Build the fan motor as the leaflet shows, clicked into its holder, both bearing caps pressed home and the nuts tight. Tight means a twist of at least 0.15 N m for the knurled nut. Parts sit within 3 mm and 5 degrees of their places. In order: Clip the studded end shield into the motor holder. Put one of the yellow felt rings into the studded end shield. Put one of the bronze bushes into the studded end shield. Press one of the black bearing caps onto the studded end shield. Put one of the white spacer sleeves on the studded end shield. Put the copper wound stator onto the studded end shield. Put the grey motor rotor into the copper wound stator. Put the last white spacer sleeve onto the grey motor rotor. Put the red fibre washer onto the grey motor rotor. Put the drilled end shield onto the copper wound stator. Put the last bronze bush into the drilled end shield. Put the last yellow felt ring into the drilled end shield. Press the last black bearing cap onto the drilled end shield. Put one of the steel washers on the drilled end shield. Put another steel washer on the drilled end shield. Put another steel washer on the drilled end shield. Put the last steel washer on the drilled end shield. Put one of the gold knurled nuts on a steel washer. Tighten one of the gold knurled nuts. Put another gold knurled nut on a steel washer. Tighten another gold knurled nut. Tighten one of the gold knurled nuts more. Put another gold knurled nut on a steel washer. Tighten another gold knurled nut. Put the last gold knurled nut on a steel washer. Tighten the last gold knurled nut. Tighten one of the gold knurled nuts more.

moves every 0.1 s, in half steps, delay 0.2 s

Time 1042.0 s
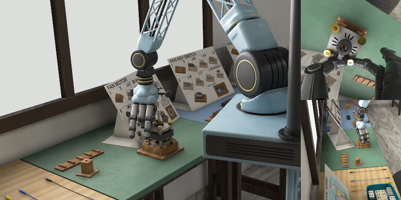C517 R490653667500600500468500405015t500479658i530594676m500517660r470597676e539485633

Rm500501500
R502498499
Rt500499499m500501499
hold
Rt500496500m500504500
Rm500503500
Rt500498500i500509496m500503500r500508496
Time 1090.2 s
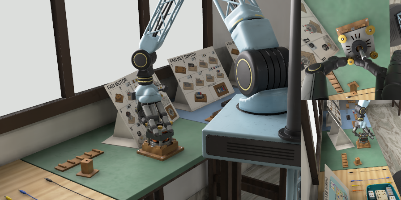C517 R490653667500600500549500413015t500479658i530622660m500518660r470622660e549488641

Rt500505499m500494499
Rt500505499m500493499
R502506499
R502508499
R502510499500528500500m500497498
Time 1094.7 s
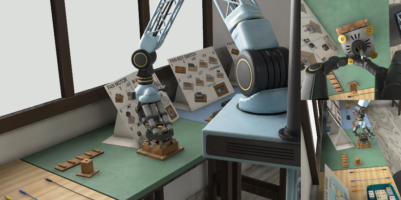C517 R490653667500600500549500413012t500480659i530623658m500516661r470620661e549488641

R502508499500504500500
R502510499500524500500t500503498i500500499m500491496r500504497
R501508497500544500500t500506496i500496503m500484492r500500499
R501506497500534500500t500510494i500493506m500480489r500495504
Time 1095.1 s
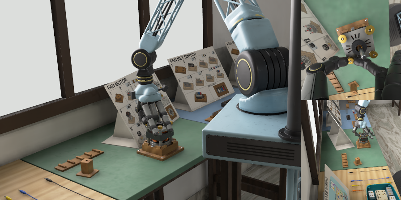C517 R490653667500600500546500411013t500481658i530623658m500517661r470620661e548487640

Rt500510495i500493505m500482491r500492506
Ri500495504r500492506
Ri500495503r500492506
Ri500493504r500492505
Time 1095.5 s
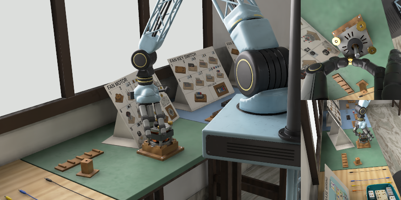C517 R490653667500600500529500404007t500482655i530613667m500512658r470614666e546487639

Rt500508498i500496503m500486494r500493504
R503504501t500503500i500505497m500495498r500503498
R503502501t500498501i500511492m500503501r500512492
Rt500496501i500508494m500505501r500513491
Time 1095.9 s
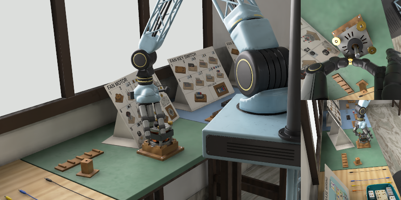C517 R490653667500600500529500404007t500482655i530608670m500513658r470606671e547487639

R501502502t500495501i500508493m500505501r500509493
Rt500494502i500508493m500505501r500506495
Rt500496501i500509492r500504496
R500500500500486500500t500498501i500509492m500503501r500503497
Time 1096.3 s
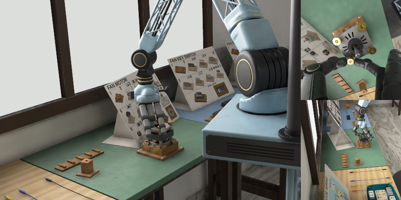C517 R490653667500600500529500404018t500477656i530616664m500519659r470620661e547487639

R501498502500460500500i500508493r500503498
R501498502500460500500i500505496m500501500
R500500500500480500500i500504496
Ri500501499
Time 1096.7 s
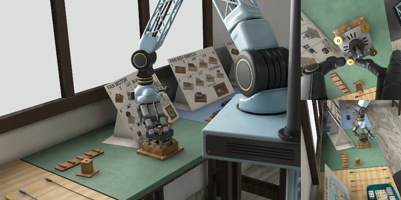C517 R490653667500600500546500411025t500474658i530623659m500522660r470624657e549488641

hold
hold
hold
hold
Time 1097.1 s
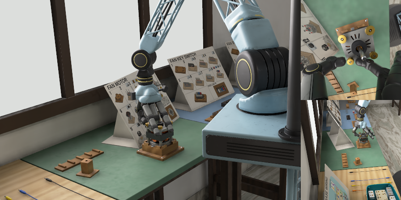C517 R490653667500600500549500413025t500474658i530625657m500523660r470624657e549488641

Rt500502500m500498500
Rt500505500m500495500
Rt500505500
Rt500504500m500495500
Rt500503500m500495500
R502502499t500503500m500495500
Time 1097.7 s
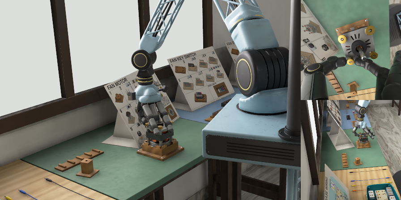C517 R490653667500600500549500413018t500478658i530625657m500519660r470624657e549488641

Rt500504500m500494500
Rt500505500
Rm500493499
Rt500505500
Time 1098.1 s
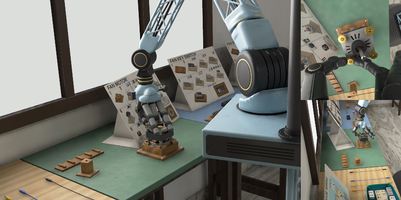C517 R490653667500600500549500413014t500480659i530625657m500516661r470624657e549488641

Rt500505499m500493498
R500508500t500500499m500497498
R499510498500510500500t500504497i500497502m500491495r500497503
R499510498500548500500t500508496i500493506m500484492r500493506
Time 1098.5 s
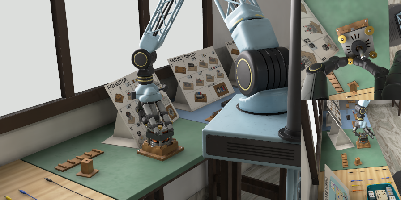C517 R490652667500600500549500413011t500481658i530625657m500516661r470624657e550488641

R500506500500578500500t500511495i500493506m500481490r500493506
R500504500500560500500i500492506r500492506
Ri500492506m500484493r500492506
Ri500492506r500492506
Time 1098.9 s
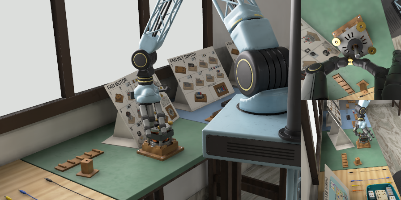C517 R490653667500600500514500401006t500482656i530618663m500512658r470618663e545486637

Ri500492505r500492505
Ri500492505r500492505
Rt500500501i500514489m500496499r500514489
Rt500501501i500515489r500514490
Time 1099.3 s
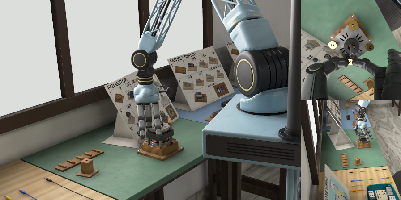C517 R490653667500600500510500400007t500483655i530607670m500513658r470608670e545486637

R501504502t500498501i500514490m500499500r500513490
R500504500t500496502i500506495m500505501r500506495
R500504500t500495502i500504497m500507501r500505496
R500502500t500496501
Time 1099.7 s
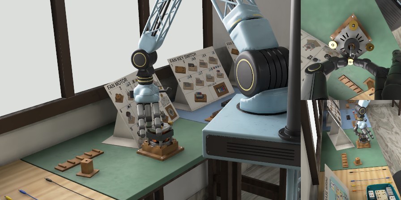C517 R490653667500600500510500400014t500480656i530622659m500516659r470621660e545486637

hold
R500498500500492500500
R500500500500470500500m500501500
R500500500500452500500
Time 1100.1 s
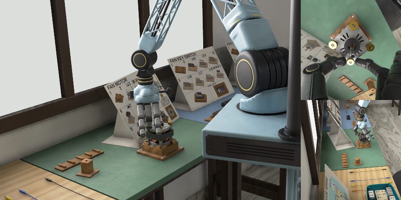C517 R490653667500600500511500401024t500475658i530625657m500522660r470624658e545486637

R500500500500446500500
R500500500500454500500
R500500500500474500500
hold
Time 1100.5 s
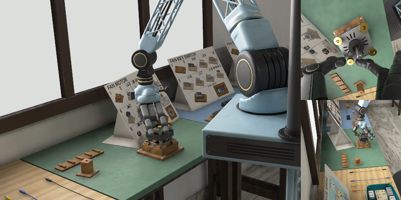C517 R490653667500600500543500410025t500475658i530625657m500523660r470624658e549488641

hold
hold
hold
hold
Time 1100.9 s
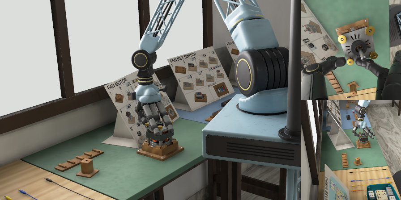C517 R490653667500600500549500413025t500475658i530625657m500523660r470624658e550488641

hold
Rt500503500m500497500
Rt500505500m500495500
R500502500t500505500m500495500
Rt500504500m500495500
Rt500503500m500495500
Rt500503500m500494500
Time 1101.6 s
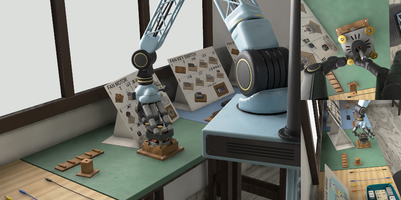C517 R490653667500600500549500413017t500478658i530625657m500519660r470624658e549488641

Rt500504500
Rm500494499
Rt500505500m500493499
hold
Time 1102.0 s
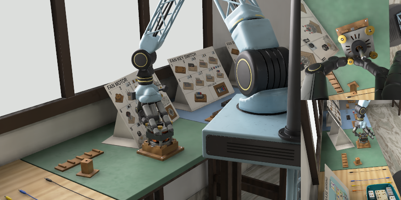C517 R490653667500600500549500413013t500480659i530625657m500516661r470624658e550488641

Rt500505499m500493499
Rt500505499m500492498
R500508500500516500500
R500510500500558500500t500501499m500495497
R500508500500578500500t500504497i500498502m500489494r500498501
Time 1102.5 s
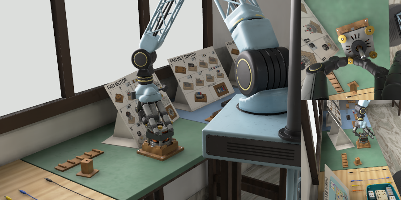C517 R490652667500600500545500411011t500481658i530625657m500515662r470624658e549488641

R500506500500552500500t500509495i500494505m500483491r500495505
Rt500511495i500492507m500481490r500492507
Ri500492506r500492506
R501506502500500500500i500492506r500492506
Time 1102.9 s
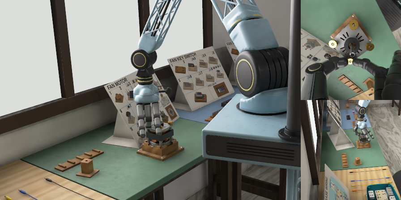C517 R490653667500600500510500400007t500482656i530620661m500513658r470618663e545486637

Ri500492506m500484493r500493505
Rt500507498i500493505m500485494r500495504
R500504500t500503500i500502499m500495498r500503498
Rt500499501i500509493m500502501r500508494
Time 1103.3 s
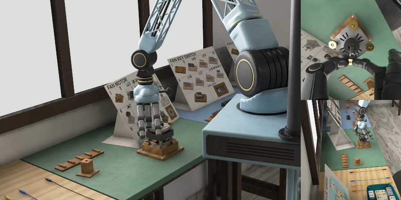C517 R490653667500600500510500400007t500483655i530610669m500513658r470610669e545486637

R500502500t500496501m500505501r500510492
R500502500t500495501i500508493m500504501r500509493
Rt500494501i500506495m500505500r500509493
R500502500i500505496r500508493
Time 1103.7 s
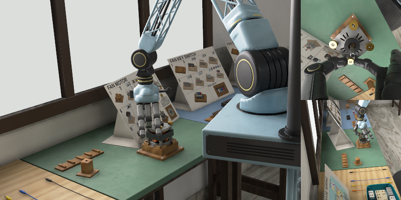C517 R490653667500600500510500400017t500478657i530619662m500518660r470616664e545486637

R500500500500486500500t500498501i500503497e499500498
R500498500500462500500
R500498500500448500500i500501499
R501500502500446500500i500505496
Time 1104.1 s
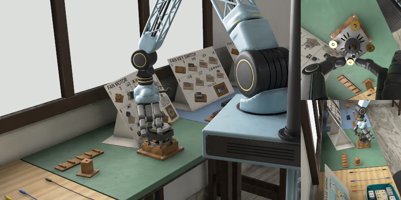C517 R490653667500600500528500404025t500474657i530620661m500522660r470624657e546487638

R500500500500460500500i500505496
R497500499501482502500
hold
R500500500500500500500
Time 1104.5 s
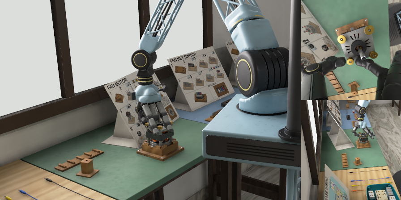C517 R490653667500600500549500413025t500475658i530624658m500522660r470624657e549488641

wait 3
Rt500502500m500499500
Rt500505500m500496500
hold
Rt500504500m500496500
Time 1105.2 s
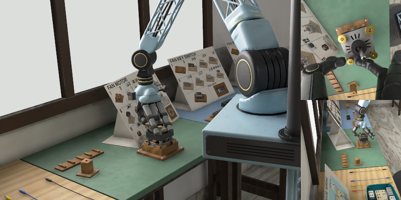C517 R490653667500600500549500413023t500475658i530623658m500522660r470624657e549488641

Rt500504500m500496500
R502502499m500495500
Rt500504500
Rt500504500m500495500
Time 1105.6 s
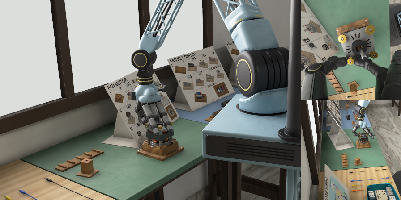C517 R490653667500600500549500413016t500479658i530623658m500518660r470624657e549488640

Rt500504500m500495500
Rt500505500m500494500
Rm500494499
Rt500505499m500493499
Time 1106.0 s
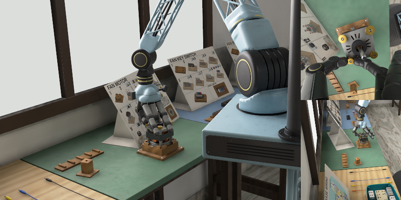C517 R490653667500600500549500413013t500480659i530623658m500517661r470624657e549488640

R502508499500506500500
R502510499500528500500m500493498
R502510499500544500500t500499499m500492498
R502508499500532500500t500501499i500501499m500494497
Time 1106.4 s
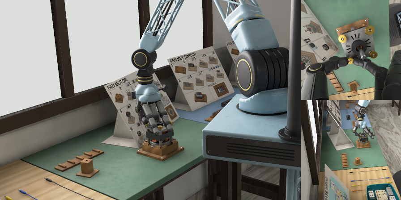C517 R490652667500600500546501411011t500481658i530623658m500516662r470624657e548487640

Rt500506497i500498501m500488494r500495504
Rt500511495i500494505m500483490r500493506
Rt500511495i500492506m500482490r500492506
Ri500494505m500484492r500492506
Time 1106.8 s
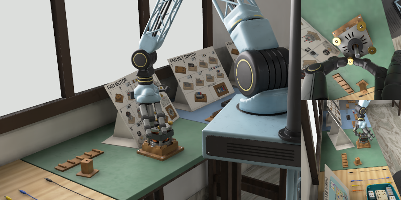C517 R490653667499600501529501404010t500481657i530620661m500514660r470622659e546487638

Rt500508498i500499501m500486494r500493505
Rt500502500i500505496m500495498r500501499
R500502500t500498501i500508494m500502501r500508494
Rt500496501i500507494m500504501r500509493
